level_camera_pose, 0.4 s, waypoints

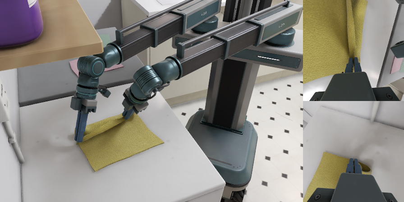R -235 644 646, -21 88 -44, -68 19 70, 2. L -88 642 759, -33 87 37, -58 -50 65, 4. Camera 675, 0 61 80, 100 0 0
R441661412479588456432519570002 L478660440467587537442450565004

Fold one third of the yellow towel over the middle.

R441661411480588457432519570003 L478660440467587537442450565002
